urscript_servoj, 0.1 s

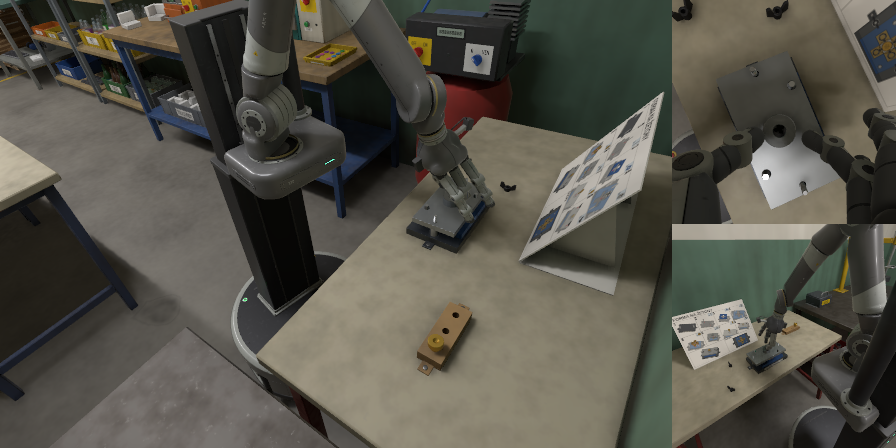R joints -26 13 -2 131 30 31 -3, 442 255 112, 11 34 -93, 97 -23 3, 42, tips 0 -34 175, 30 95 176, 0 31 178, -30 96 176. Torso joints 710. Base. Camera 907 -425 725, -62 43 -66, 64 76 -10
servoj([-0.4617, 0.2211, -0.0372, 2.2933, 0.5250, 0.5348, -0.0554])
rq_move(185)
set_thumb([0.000, -0.034, 0.175])
set_index([0.030, 0.095, 0.176])
set_middle([0.000, 0.031, 0.178])
set_ring([-0.030, 0.096, 0.176])
set_torso([0.710])
set_base([0.000, 0.000, 0.0000])

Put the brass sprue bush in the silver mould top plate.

servoj([-0.4067, 0.1810, -0.0833, 2.2848, 0.5051, 0.5881, -0.0512])
rq_move(162)
set_thumb([0.000, -0.041, 0.176])
set_index([0.030, 0.117, 0.163])
set_middle([0.000, 0.038, 0.178])
set_ring([-0.030, 0.117, 0.164])
set_base([0.000, 0.000, -0.0001])
